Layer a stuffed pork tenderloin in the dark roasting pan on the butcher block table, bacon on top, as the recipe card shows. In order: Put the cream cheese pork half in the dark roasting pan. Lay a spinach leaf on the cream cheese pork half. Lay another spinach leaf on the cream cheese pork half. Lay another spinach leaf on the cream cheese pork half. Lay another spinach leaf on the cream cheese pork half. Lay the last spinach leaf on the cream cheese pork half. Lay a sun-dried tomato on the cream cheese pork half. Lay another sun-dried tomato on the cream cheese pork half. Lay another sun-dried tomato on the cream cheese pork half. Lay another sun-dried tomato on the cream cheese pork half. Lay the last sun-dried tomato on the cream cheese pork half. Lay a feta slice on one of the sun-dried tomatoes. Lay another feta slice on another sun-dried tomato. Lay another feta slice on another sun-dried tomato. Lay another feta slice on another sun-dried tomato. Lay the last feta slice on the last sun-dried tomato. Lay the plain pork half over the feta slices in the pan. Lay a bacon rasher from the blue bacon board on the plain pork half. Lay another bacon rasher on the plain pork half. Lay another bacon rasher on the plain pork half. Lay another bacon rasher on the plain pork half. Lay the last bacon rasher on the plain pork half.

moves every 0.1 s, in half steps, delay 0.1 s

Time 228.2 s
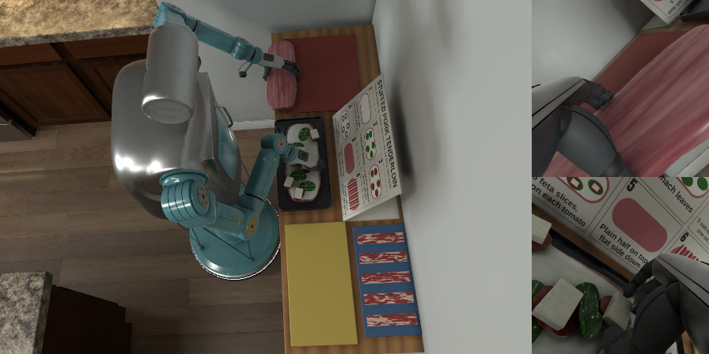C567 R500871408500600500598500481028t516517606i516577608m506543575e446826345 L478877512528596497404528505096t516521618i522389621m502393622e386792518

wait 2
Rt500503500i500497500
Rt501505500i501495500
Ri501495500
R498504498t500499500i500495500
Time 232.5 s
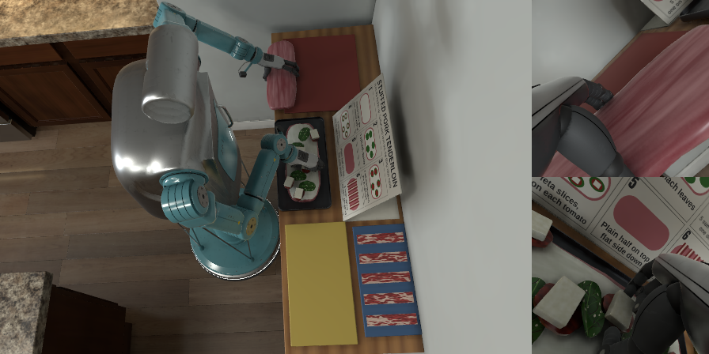C567 R500871407500600500598500481027t516518607i516575608m506543569e446826345 L478877512528596497404528505096t516521618i522389621m502393622e386792518

Rm500500503
Rm500500502
R500496500
R498492500m500500501
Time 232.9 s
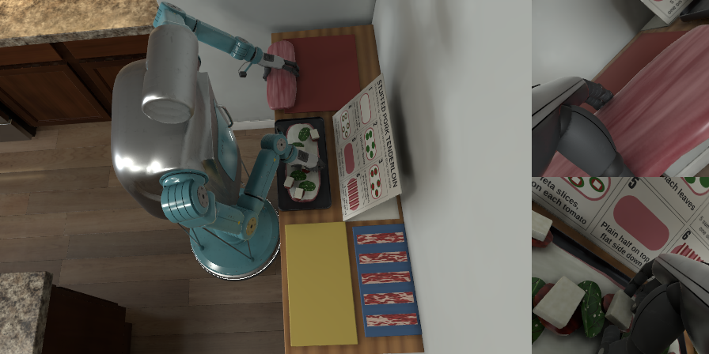C567 R500871407500600500598500481026t516518607i516575608m506544573e446826345 L478877512528596497404528505096t516521618i522389621m502393622e386792518

R498490500
R498490500
R498492500
R500494500
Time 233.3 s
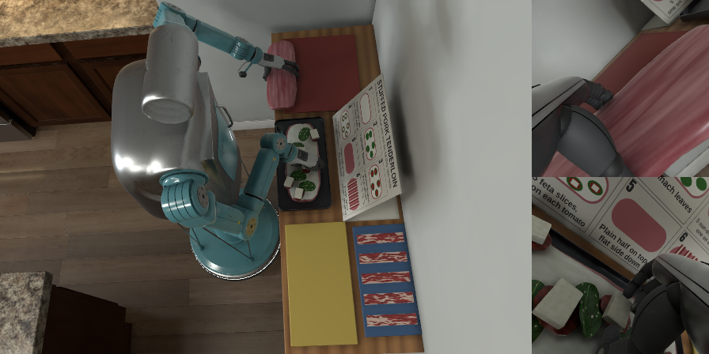C567 R499869408500600500598500481026t516518607i516575608m506543574e446826345 L478877512528596497404528505096t516521618i522389621m502393622e386792518

hold
hold
Ri500499500
Rt500505500i500495500
R498502500
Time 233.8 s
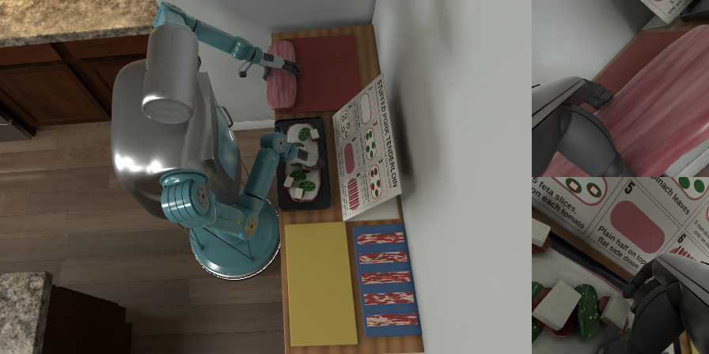C567 R499869408500600500598500481025t517519607i516574608m506543574e446826345 L478877512528596497404528505096t516521618i522389621m502393622e386792518

Ri500495500
Ri500495500
Rt500498499i500498499
Rt500501499i500497498m500500498
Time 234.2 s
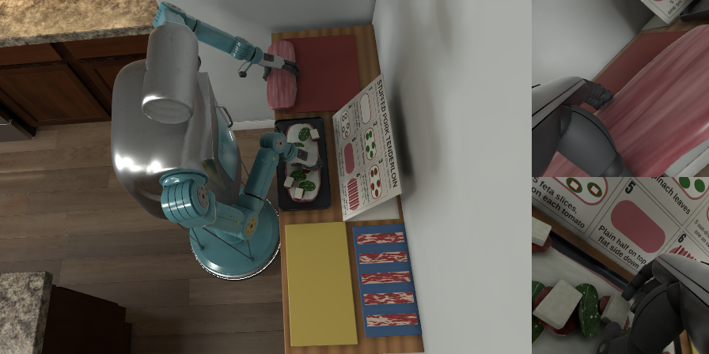C567 R499869408500600500598500481020t516522607i517570608m506543574e446826345 L478877512528596497404528505096t516521618i522389621m502393622e386792518

Rt500504499i501496498m500500497
Rm500500497
Rt501506499i501494499m500500497
Rm500500497
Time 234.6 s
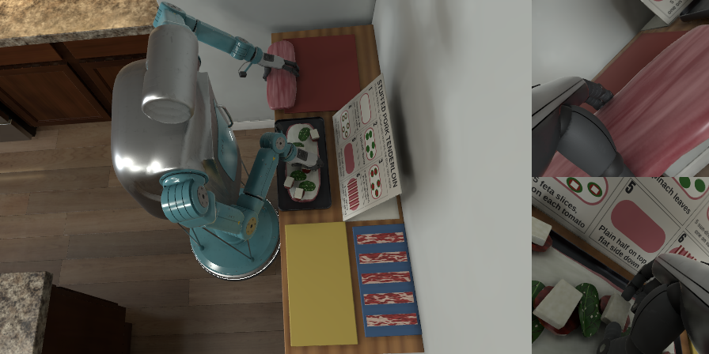C567 R499869408500600500598500481019t517522607i517569607m506544571e446826345 L478877512528596497404528505096t516521618i522389621m502393622e385792518

Rm500500497
Rt500506498m500500497
hold
R500496500m500500497
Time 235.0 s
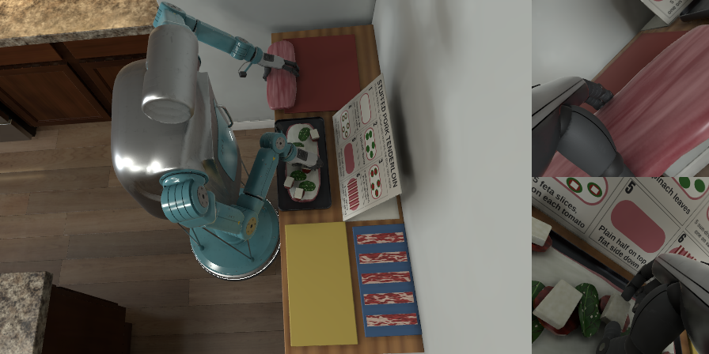C567 R499869408500600500598500481019t517523607i517569608m506544567e446826345 L478877512528596497404528505096t516521618i522389621m502393622e386792518

R504494498
R506492498t500505498m500500497
R506494498500492500500
R502498500500480500500
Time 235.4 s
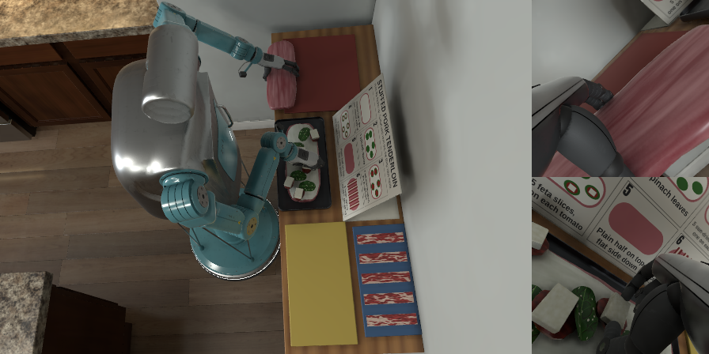C567 R500867408500600500599500483019t517523607i517569608m506544564e446826344 L478877512528596497404528505096t516521618i522389621m502393622e386792518

R500500500500466500500m500501499
R500500498500452500500e523494448
R500500498500444500500
R500500498500442500500
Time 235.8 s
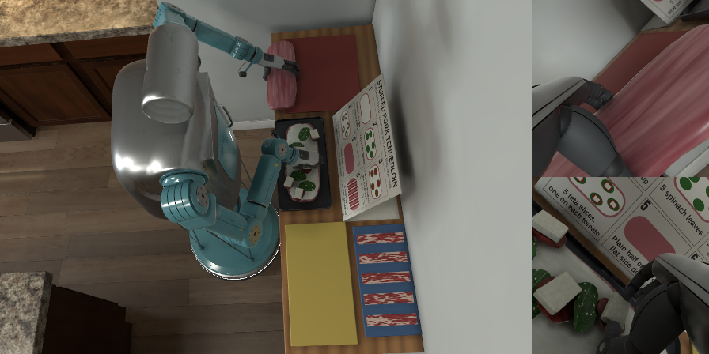C567 R500868407501600499599499515019t517523607i517569608m506545563e450825335 L478877512528596497404528505096t516521618i522389621m502393622e385792518

R500498500502442502500
R498498500502442502500
R500500500500442500500e541472453
R500500498500442500500
